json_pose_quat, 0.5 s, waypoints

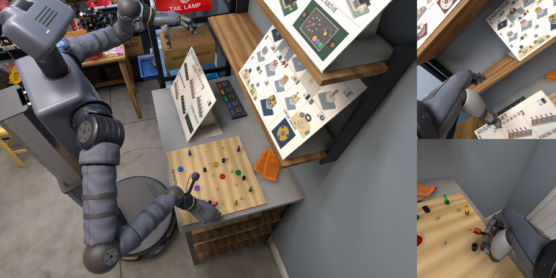R 309 -456 36, 43 12 -89, 28 -96 0, 0, tips 17 36 106, 19 53 108, 7 44 66, -10 41 59, -22 40 53. L 511 45 492, 38 -15 -91, -85 34 -41, 96, tips 15 12 123, 21 -106 124, 4 -106 125, -13 -107 122, -28 -104 102. Base. Camera 74 -769 1082, 33 48 -81, 82 -57 -1
{"right": {"position": [0.309, -0.456, 0.036], "rotation": [0.031, -0.963, -0.139, -0.229], "gripper": 0.000, "thumb": [0.017, 0.036, 0.106], "index": [0.019, 0.053, 0.108], "middle": [0.007, 0.044, 0.066], "ring": [-0.010, 0.041, 0.059], "little": [-0.022, 0.040, 0.053]}, "left": {"position": [0.511, 0.045, 0.492], "rotation": [0.115, -0.548, 0.810, -0.174], "gripper": 0.096, "thumb": [0.015, 0.012, 0.123], "index": [0.021, -0.106, 0.124], "middle": [0.004, -0.106, 0.125], "ring": [-0.013, -0.107, 0.122], "little": [-0.028, -0.104, 0.102]}, "base": [0.000, 0.000, 0.000]}

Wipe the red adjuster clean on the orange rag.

{"right": {"position": [0.399, -0.446, 0.066], "rotation": [0.044, -0.950, -0.235, -0.201], "thumb": [0.018, 0.039, 0.104], "index": [0.019, 0.050, 0.106], "middle": [0.007, 0.044, 0.065], "little": [-0.021, 0.040, 0.053]}, "left": {"position": [0.510, 0.046, 0.492], "rotation": [0.114, -0.550, 0.809, -0.171]}}
